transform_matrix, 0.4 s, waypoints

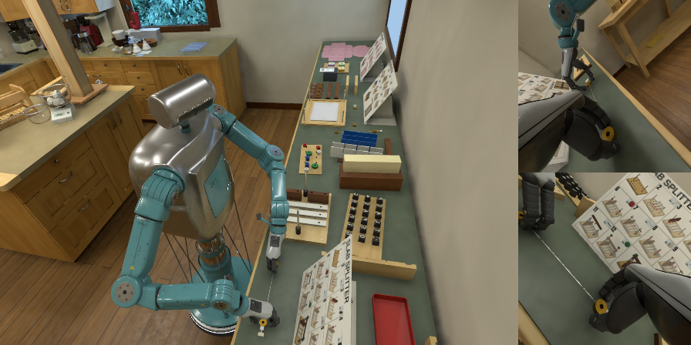R 392 -393 875, 0 0 -100, 98 18 0, 34, tips 15 22 124, 21 72 125, 4 71 125. L 379 -169 875, 0 0 -100, -5 100 0, 33, tips 15 -22 124, 21 -71 125, 4 -70 125. Base. Camera 586 -816 1893, -25 73 -63, 96 25 -9
right matrix: -0.178 0.984 -0.002 0.392 0.984 0.178 0.002 -0.393 0.002 -0.001 -1.000 0.875; gripper: 0.034; thumb: 0.015 0.022 0.124; index: 0.021 0.072 0.125; middle: 0.004 0.071 0.125
left matrix: -0.999 -0.047 0.004 0.379 -0.047 0.999 -0.001 -0.169 -0.004 -0.001 -1.000 0.875; gripper: 0.033; thumb: 0.015 -0.022 0.124; index: 0.021 -0.071 0.125; middle: 0.004 -0.070 0.125
base: 0.000 0.000 0.000

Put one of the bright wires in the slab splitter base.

right matrix: -0.178 0.984 -0.006 0.392 0.984 0.178 0.002 -0.394 0.003 -0.005 -1.000 0.873; gripper: 0.019; thumb: 0.015 0.030 0.125; index: 0.021 0.064 0.126; middle: 0.004 0.062 0.125
left matrix: -0.999 -0.047 0.003 0.379 -0.047 0.999 0.000 -0.169 -0.003 0.000 -1.000 0.873; gripper: 0.019; thumb: 0.015 -0.028 0.124; index: 0.021 -0.063 0.125; middle: 0.004 -0.062 0.125
base: 0.000 0.001 0.000
